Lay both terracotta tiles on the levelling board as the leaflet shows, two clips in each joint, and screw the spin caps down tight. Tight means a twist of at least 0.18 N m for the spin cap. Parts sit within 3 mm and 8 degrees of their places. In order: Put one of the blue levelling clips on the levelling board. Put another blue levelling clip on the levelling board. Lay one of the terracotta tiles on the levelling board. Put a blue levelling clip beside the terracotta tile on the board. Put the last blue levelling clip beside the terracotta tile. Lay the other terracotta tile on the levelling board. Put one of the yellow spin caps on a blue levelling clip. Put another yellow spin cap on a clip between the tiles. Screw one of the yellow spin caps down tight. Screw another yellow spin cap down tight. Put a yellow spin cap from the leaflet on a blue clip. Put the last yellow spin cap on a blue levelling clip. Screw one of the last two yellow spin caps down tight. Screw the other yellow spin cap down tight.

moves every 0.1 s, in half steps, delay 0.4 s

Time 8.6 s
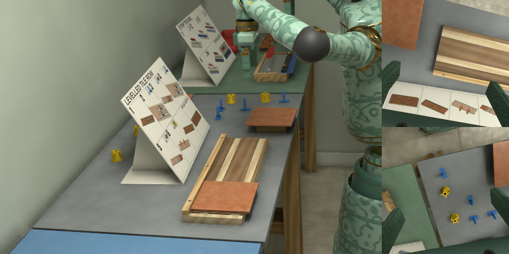C522 R574615771500600499476499403110e594580838 L529633682500600503475502403110e565601624

hold
L502500501 B499502496
B498506485
R502498499 B496512471
B495519458
L501498498 B494524446
B493528437
B492531430
B491532426
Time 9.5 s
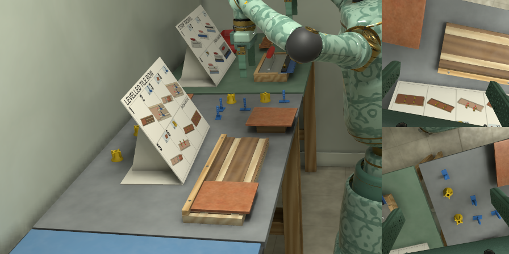C522 R577615772500600499470499405110e598580838 L526633686500600503470502405110e560601625

B491533426
B492532429
B493529435
B493524444
B494519456
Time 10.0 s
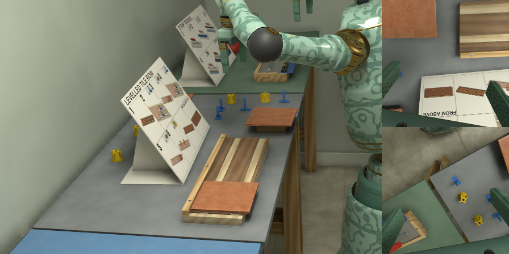C522 R587615773500600499447499415110e624580832 L518633702501600503447502415110e536601634

B496514469
B498507484
L500500500
hold
hold
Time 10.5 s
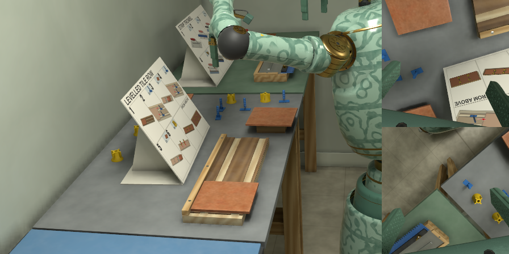C522 R596615772500600499431499428110e646580821 L514633717501600502431502428110e516601647

hold
hold
hold
R500500500500502500460 L501500504500502500460
R493506502500516500460 L497508522500514500460
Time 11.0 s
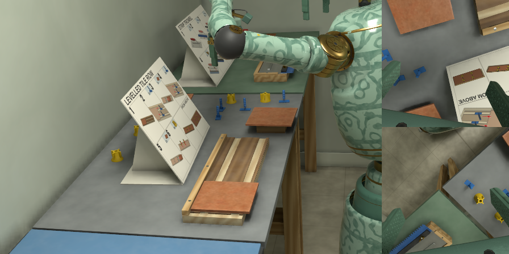C522 R597615772500600499430499429110e648580820 L513633718501600502429502429110e514601649

R484514504500530500460 L495518544500526500460
R480522504500538500460 L491528558500532500460
R480526504500538500500 L492538562500534500468
R482528503500538500500 L494546563502536501500
R483530501500538500500 L494548563502536501500
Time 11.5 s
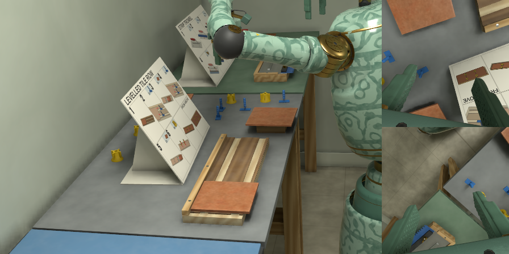C522 R596616772500600499424499435070e648580820 L513634721501600502425503434062e514601651

R480534502499538502500 L492550562502536501500
R480536502499540502500 L492552560502536501500
R482536503500540500500 L492554560502536501500
R485534502500538500500 L493554558501536502500
R483536501502538501500 L495556559501534502500
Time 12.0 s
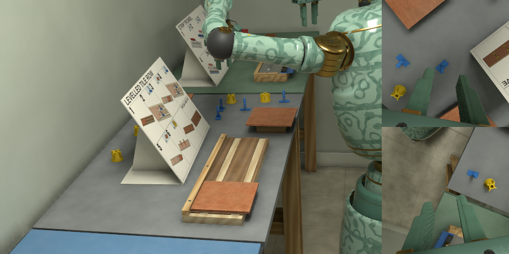C522 R590624773500600499406500465030e643584821 L510646738503600501408503461030e509605666

R482536503502538501500 L495556559502534501500
R484538504499538502500 L495558557502536501500
R484538504499538502500 L494558555502536501500
R485538502500538500500 L494558553502536501500
R483536501500538500500 L495556551502534501500
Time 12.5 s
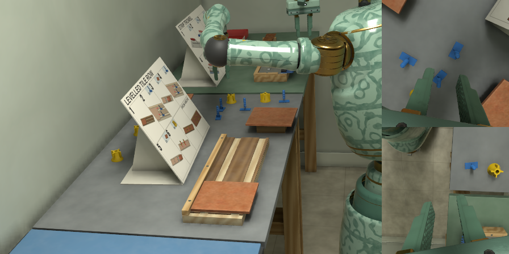C522 R585634774500600500400500501030e638590822 L508661754503600500400503492030e507615681

R485536502500538500500 L495548543501530502500
R484538504499538502500 L496538532501526502500
R485538502499538502500 L499520518
R485538502500538500500 L500506506502504501500
R485538502500538500500
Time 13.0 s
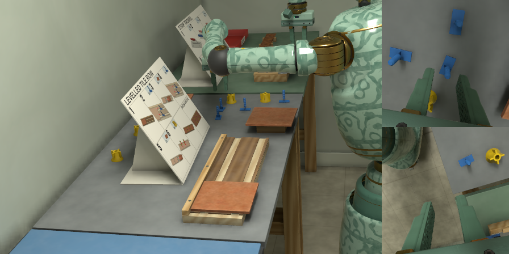C522 R581644774500600500407500536030e634597823 L507676769504600499403504524030e509627696

R485536502502538501500
R487536502502538501500e487536502
R487538502499538502500e489538503
R485538502499538502500e489534501
R485536502500538500500
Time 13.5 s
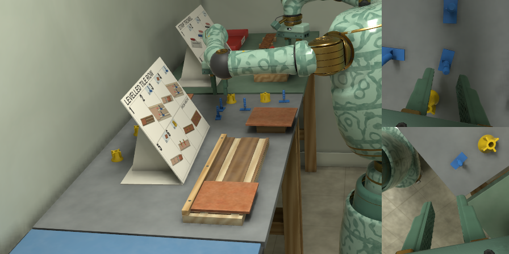C522 R576655775500600500425500567030e630604824 L506680772503600500406503533030e510631700

R485536502500538500500
R487536502500538500500
R486536504502538501500
R484536504502538501500
R485536502499538502500
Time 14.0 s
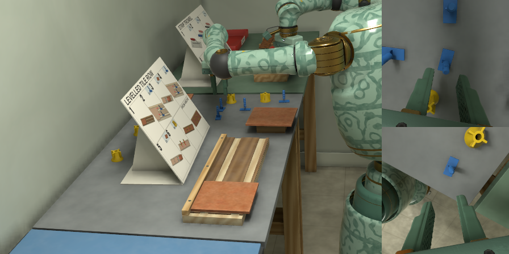C522 R572665776500600500454500589030e627613824 L506680772503600500406503533030e510631700

R487534502499538502500
R489530503500536500500
R489526501500532500500
R494514500500520500500
hold
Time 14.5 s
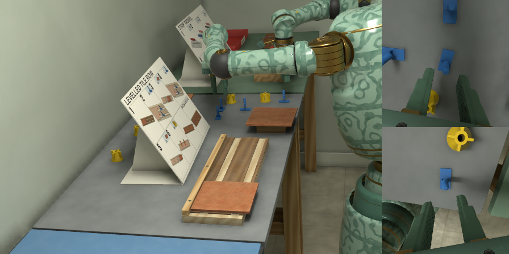C522 R568674777500600501484499599030e624621823 L506680772503600500406503533030e510631700

hold
hold
hold
hold
R502498499 L501496498
hold
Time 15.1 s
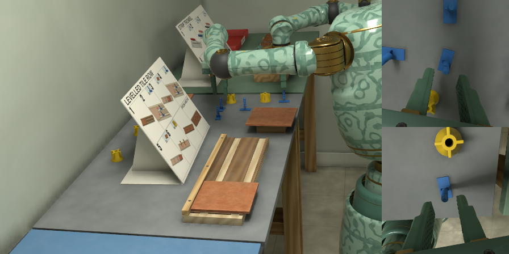C522 R566679778500600501507499600030e623626822 L506680772503600500406503533030e510631700

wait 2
R501522498502504501500 L500522500500502500500
R502544499502506501500 L502546501502504501500
R501552498500506500500 L502552501
R501542498 L500542500500502500500
R501524498 L500524500
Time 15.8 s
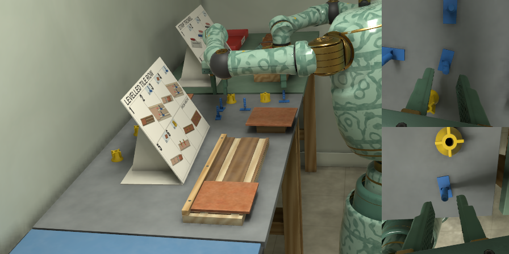C522 R566679778500600501507499600030e623626822 L506680772503600500406503533030e510630700

hold
R502500499
R502500499499500502470 L502498499500500500470
hold
R500498500500500500500
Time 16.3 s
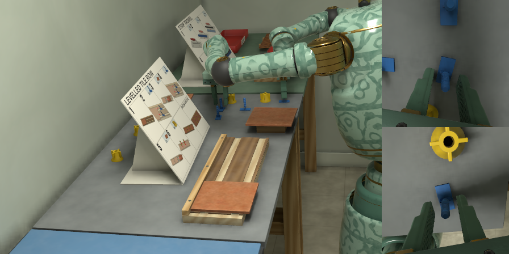C522 R566690777500600501511499599030e623632822 L506690772503600500406503535030e511637700

hold
hold
hold
R502476499 L499472498
R502450499 L497446491
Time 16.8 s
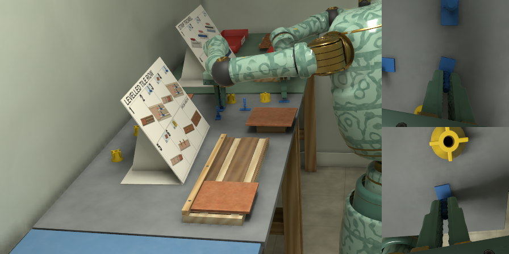C522 R566690777499600501511499599008e623633822 L506691772503600500406503535008e511637700

R502428499e499462502 L494426471
R501422498 L490422451
R501432498 L484426435500500500500
R501450498 L482434421
R500472500 L479444412
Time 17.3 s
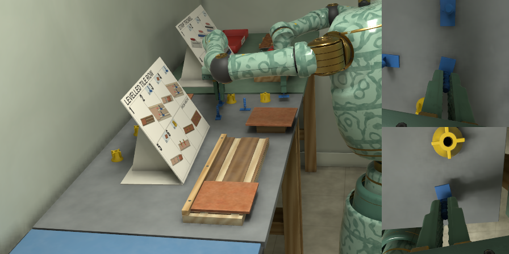C522 R566685777499600501511499599008e623629822 L506685771503600500406503535008e510634699

L477454405
L476466401
L476476399
L477484397
L477490397
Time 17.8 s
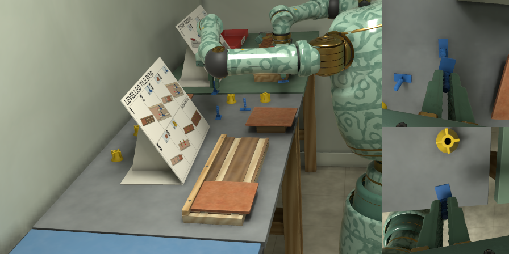C522 R566670777500600501511499599008e623621822 L501666751502600501406502535008e506624682

L476500399
L477510405
L481516425
L487516448
L494510473
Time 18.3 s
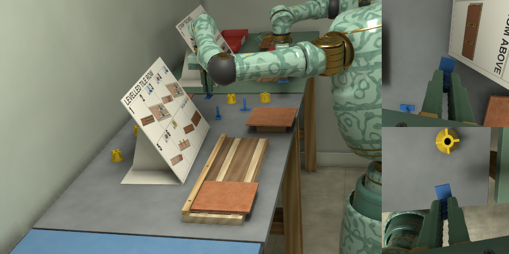C522 R566670777500600501511499599008e623621822 L494661725502600501406502535008e508621657

hold
hold
hold
B499502502
L501498498 B497506510
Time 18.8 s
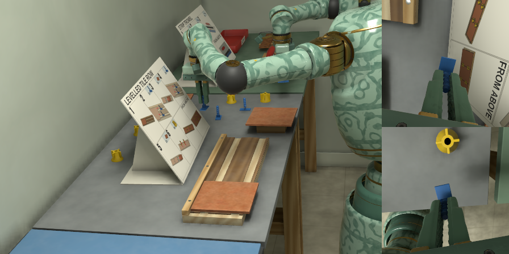C522 R566670777500600501511499599008e623621822 L491664710503600500406502535008e513623642

B494511522
B490517533
B487523543
R501498496 B484528553
B481532562
B478535569
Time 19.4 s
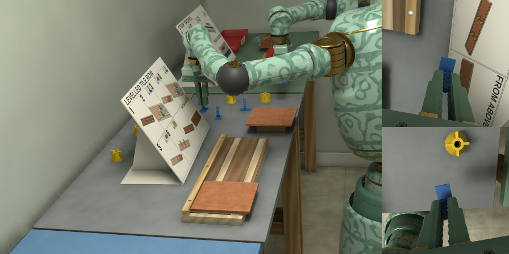C522 R563670772499600500507500600008e618621819 L490664703503600500405502532008e514623635

B477538574
B475540578
B475541580
B475541580
B475540578
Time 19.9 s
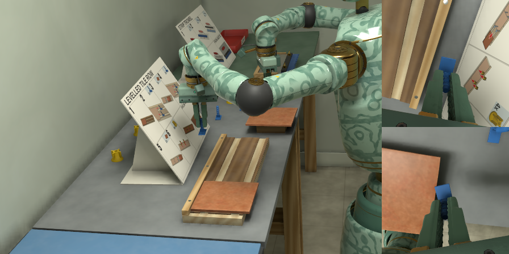C522 R547670741500600501490499599008e591621793 L488664660503600501401503515008e527623592

B476538574
B478535569
B481532562
B484528554
B487523544
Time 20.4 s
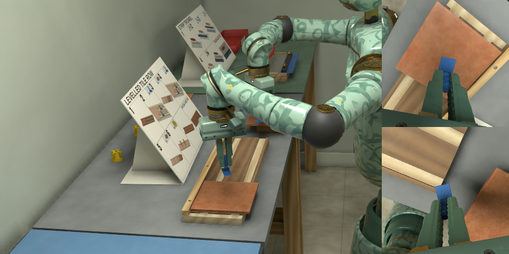C522 R535670687499600501461499592008e562621749 L502664591502600502401503486008e558623538

B490517533
B494512522
L499498504498500499500 B497506511
hold
hold
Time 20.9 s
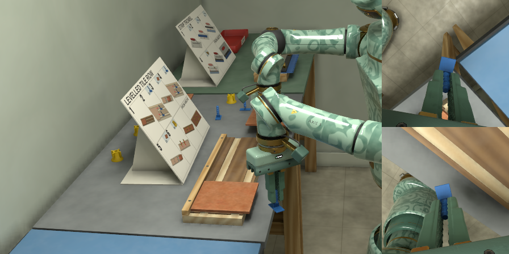C522 R538670639499600501440499580008e549621711 L529664539502600502408502462008e592623504

hold
hold
hold
hold
R482500490501486504500
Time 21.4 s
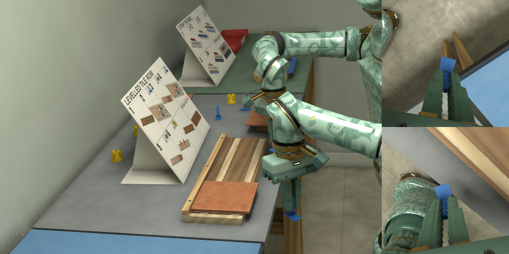C522 R540670632499600500437499577008e548621704 L535664531502600502409502458008e599623499

R463502476502470507500
R455504470503464509500
R455508470505464510500
R454510472505466510500
R453514469505464510500
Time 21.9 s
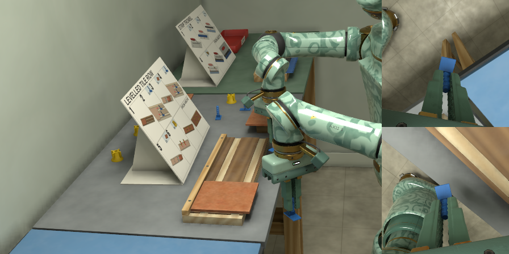C522 R538670631498600500434498575008e548620703 L535664531502600502409502458008e599623499

R453518469505464510500
R456522472505464510500
R465528477505468510500
R474528484504472507500
R486518490503482505500
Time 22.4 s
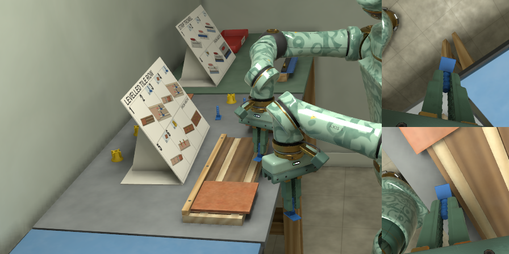C522 R526673623490599503414490549008e548617692 L534664531502600502409502458008e598623499

hold
hold
hold
R500514500
R501526496
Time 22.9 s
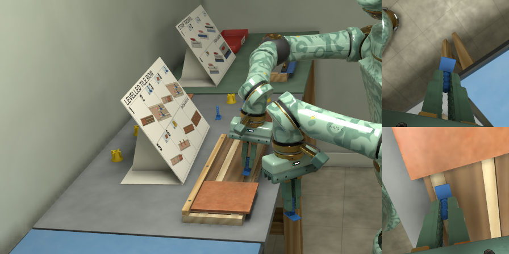C522 R518679617483598505405482525008e548619684 L534664531502600502409502458008e598623499

R502524494
R504512495
R503504497497500495500
R501502498495500490500
R498502499496500486500
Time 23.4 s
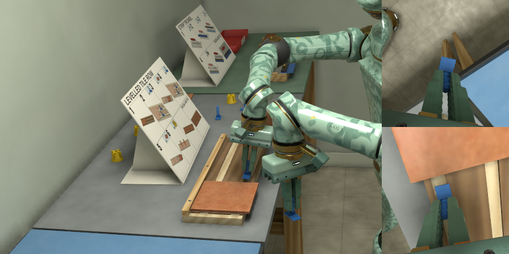C522 R518682617483598505405482524008e548621683 L534664531502600502409502458008e599623499

R498500499496500484500
R498500499496500484500
R497500497496500486500
R495500490498500491500
R494500484
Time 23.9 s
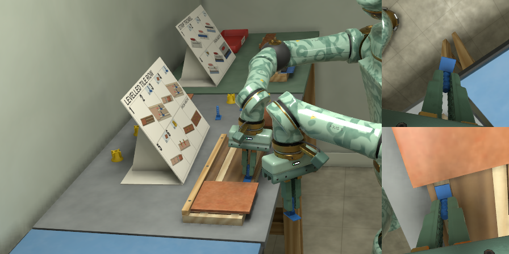C522 R518684616487599502404487524008e548623683 L534664531502600502409502458008e599623499

R494500479
R494500477
R494500479
R496500484498500501500
R498498491
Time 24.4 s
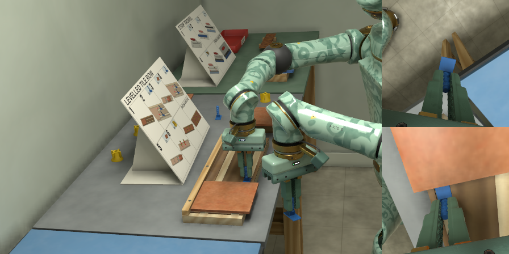C522 R516685614499600500403499525008e549624678 L534664531502600502409502458008e599623499

hold
hold
hold
R499498498499500502518
hold
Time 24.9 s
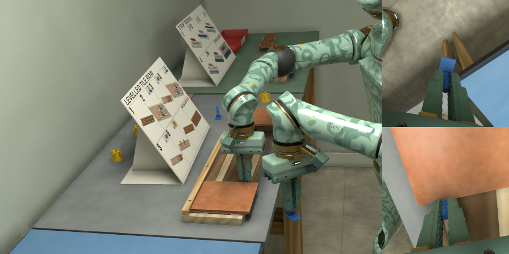C522 R515685610499600500403499525008e550625673 L534664531502600502409502458008e598623499

hold
hold
hold
hold
hold
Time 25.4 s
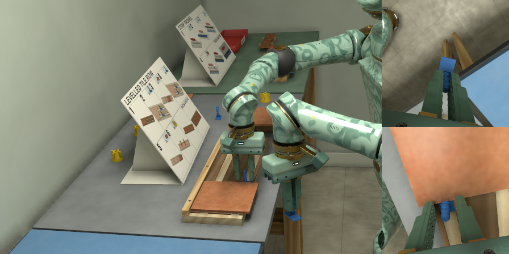C522 R515685609499600500403499524026e550624673 L534664531502600502409502458008e599623499

R502472501 L491500531499508502500
R505446504 L478500564501514504500
R511436524 L466502590501518504500
R521438548 L463504602503522505500
R531446570e489470584 L459506607502524507500
R538454582501500498500 L459506607502522507500
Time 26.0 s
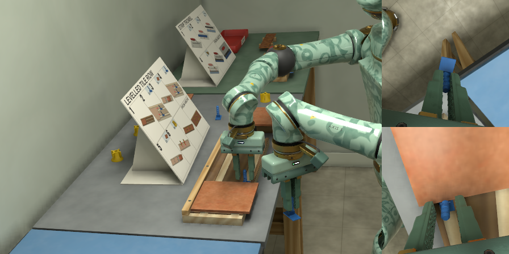C522 R515683609498600500403498525026e550623673 L534664533501600502408502460008e597623500

R541462592 L459510609500522506500
R542466594 L459512609500522506500
R544474597 L459512609502522509500
R543480599 L459512607502520509500
R545486599 L459514607500520508500
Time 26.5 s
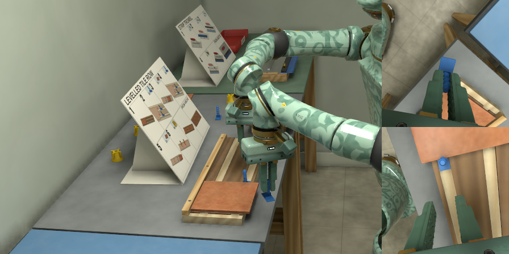C522 R521668623498600499403498524026e548614691 L523666559498600503402498479008e578625510

R546490597 L459516607500522506500
R548494598 L459518607500522506500
R548496598 L458522604500522508500
R548500598 L459528600499522510500
R546504597 L463532595500522508500
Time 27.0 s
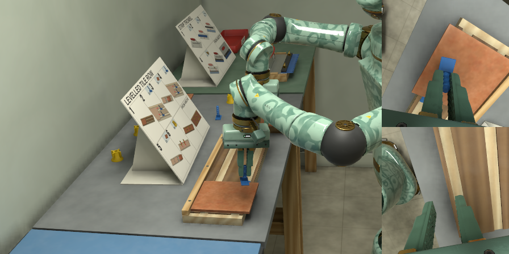C522 R530661645498600499403498524026e553610718 L513669585493600503400493496008e560627529

R544510597 L470530577500518508500
R541514592 L479526554500514506500
R535514571 L490514526501508504500
R525514549
R513510525 L499500498
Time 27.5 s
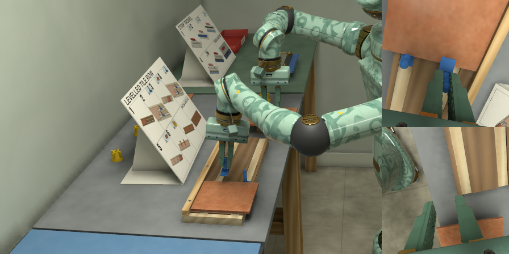C522 R542661671498600499403498524026e567610743 L502676613489599504402488517008e550633554

R505504510
hold
hold
R502498499
hold
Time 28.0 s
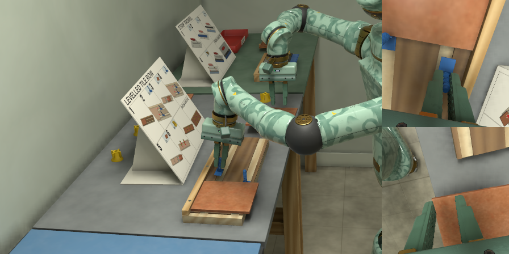C522 R551664690498600499403498524026e581614757 L498680623486599505404485525008e549636561

L501498498
R501500498
L501498498
hold
R502498501
hold
L501508498
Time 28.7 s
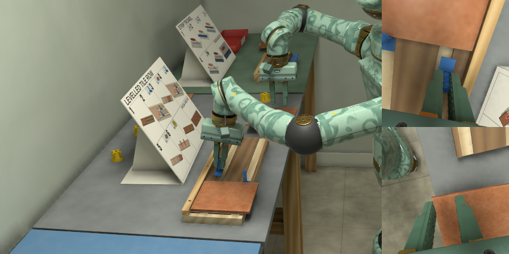C522 R551664691499600500403499524026e581614757 L498680623486599505404485525008e549636561

L501522498
L503524497
L505514497499500498500
L505504497498500493500
L501502498496500486500
L501502498494500484500
